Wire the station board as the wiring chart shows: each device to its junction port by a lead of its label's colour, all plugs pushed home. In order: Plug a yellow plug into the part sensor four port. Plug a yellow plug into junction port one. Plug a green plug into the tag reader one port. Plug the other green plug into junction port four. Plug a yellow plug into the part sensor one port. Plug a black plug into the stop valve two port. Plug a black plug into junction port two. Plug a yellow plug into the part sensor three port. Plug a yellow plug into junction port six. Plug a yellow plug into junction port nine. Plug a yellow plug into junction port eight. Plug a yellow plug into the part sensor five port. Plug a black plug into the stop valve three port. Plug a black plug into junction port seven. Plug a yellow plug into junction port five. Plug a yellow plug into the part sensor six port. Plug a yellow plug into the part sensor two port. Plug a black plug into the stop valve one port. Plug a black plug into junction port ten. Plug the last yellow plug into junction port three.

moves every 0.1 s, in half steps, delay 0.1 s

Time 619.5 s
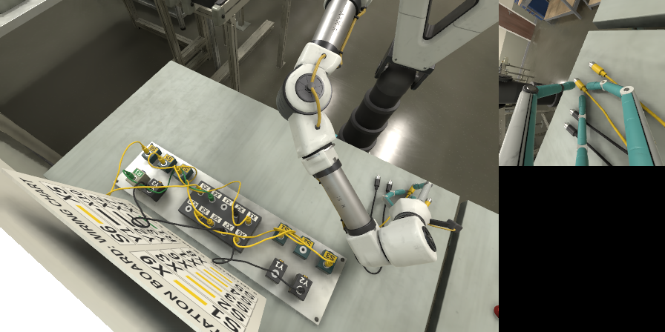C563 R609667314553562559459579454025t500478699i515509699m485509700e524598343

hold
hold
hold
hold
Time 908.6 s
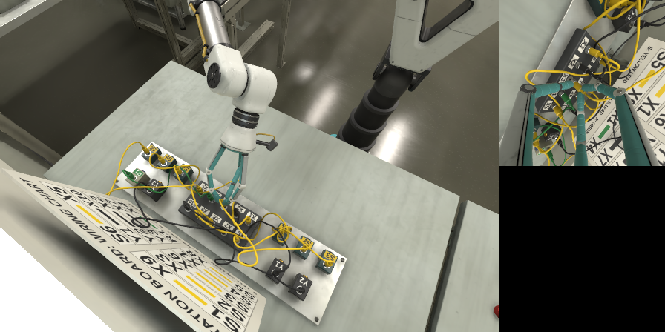C563 R477648303472572437465431437017t500473699i507503700m491503700e471573431

hold
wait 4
R500498500
R498498498
hold
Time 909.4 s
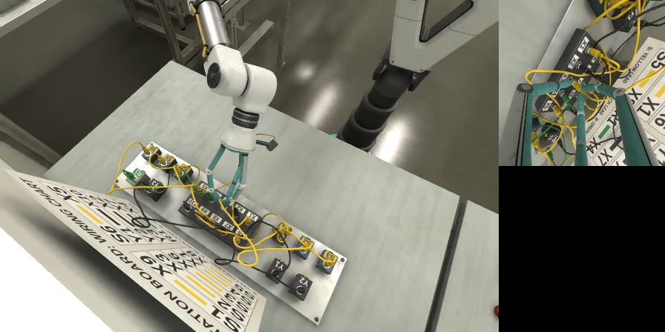C563 R477648303472572437465431437019t500469699i507503700m491503700e471573431

R500496498
hold
hold
hold
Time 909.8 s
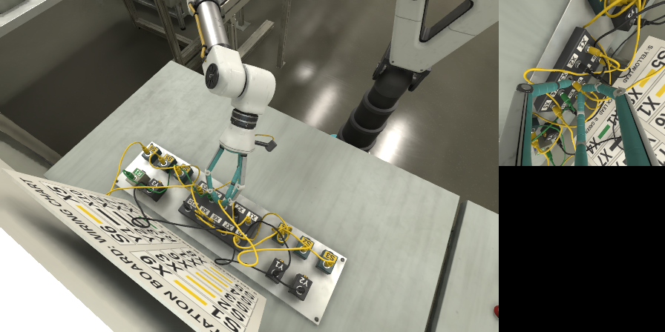C563 R476648302472572437465431437019t500469699i507503700m491503700e471573430

hold
R502500500
hold
R504502502
R504502502
R504502502
R504502500
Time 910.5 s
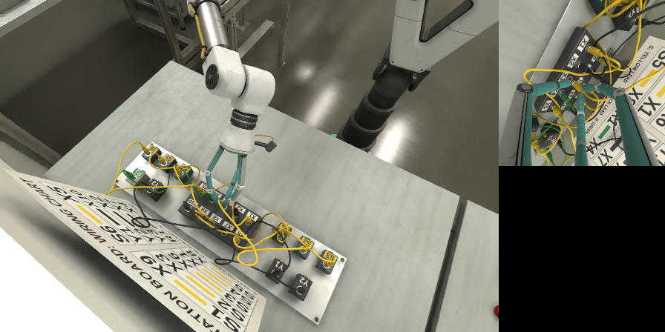C563 R476649302472572437465431437019t500469699i507503700m491503700e471573430

R502502500
R502502500
R502502500
R504504500
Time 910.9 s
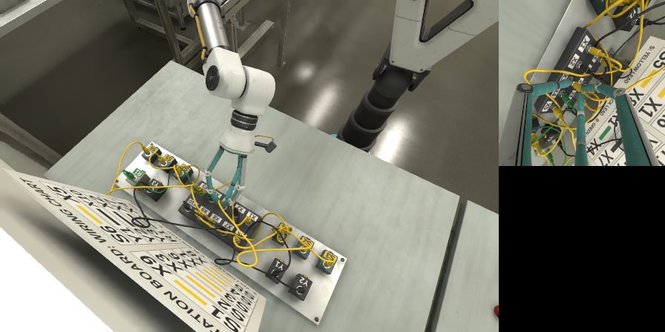C563 R476650302472572437465431437020t500469699i507503700m490503700e471573430

R504504500
hold
hold
R502498500
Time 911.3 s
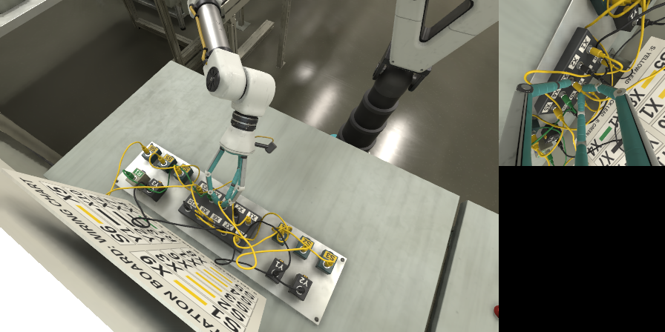C563 R476650302472572437465431437020t500469699i507504700m491504700e471574430

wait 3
R504498502
hold
Rt500506500
hold
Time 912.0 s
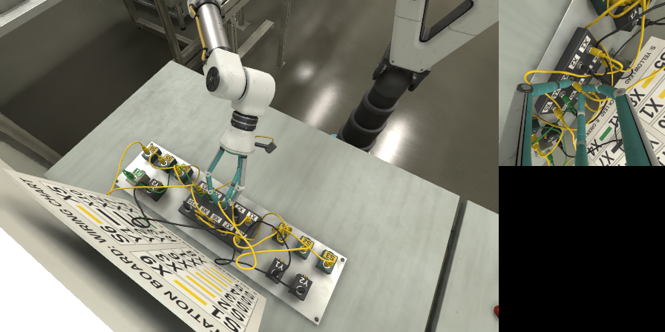C563 R476650302472572437465431437020t500469699i507504700m490504700e471574430

Rt500505500
hold
Rm508497497
hold
hold
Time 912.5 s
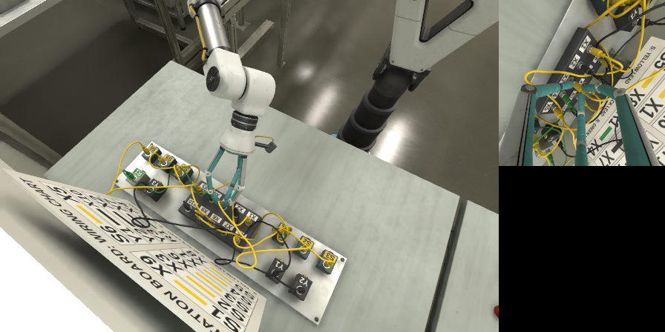C563 R476650302472572437465431437016t500475699i506504700m490504700e471574430

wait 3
R504500502
R506502503
R508504505
R508506505
R508506505
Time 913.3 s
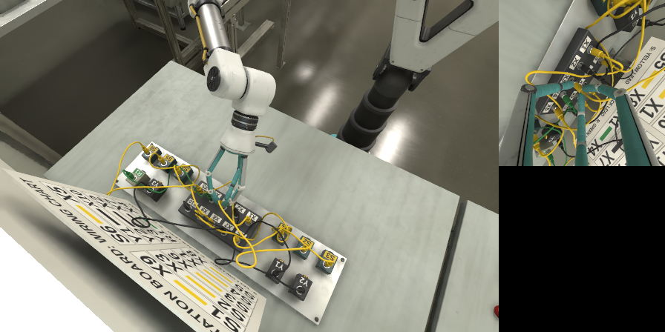C563 R477650303472572437465431437016t500475699i506504700m490505700e471574430

R506508505
R506508505
hold
hold
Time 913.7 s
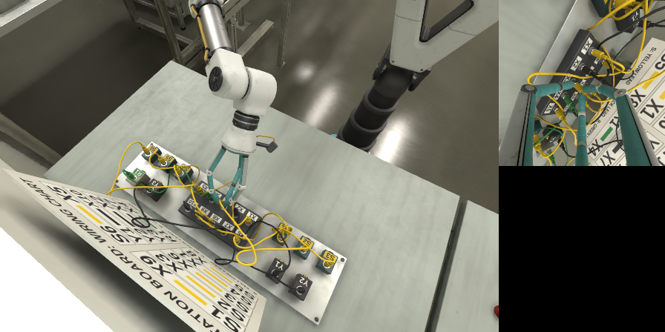C563 R477651303472572437465431437017t500475699i506505700m490506700e471574430

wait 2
R504506502
R504508502
R506510503
R506512503
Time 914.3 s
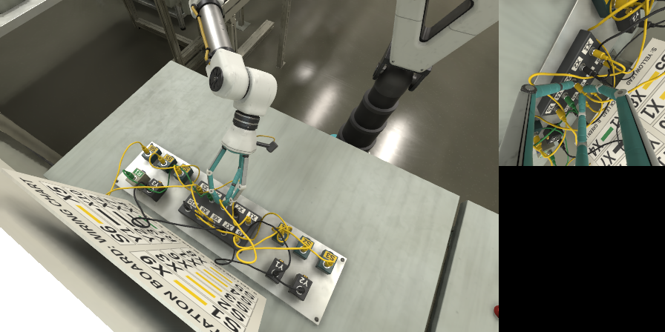C563 R477651303472572436465431437018t500475699i506506700m490507700e471574431

R506512503
R506512503
R506512503
R504512502
